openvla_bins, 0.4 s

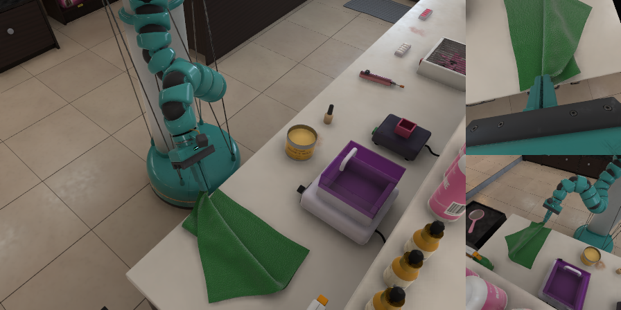R -75 80 917, 31 91 28, -65 42 -63, 2. Camera 1683, -1 -65 -76

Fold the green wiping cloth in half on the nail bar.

137 136 148 121 85 99 0
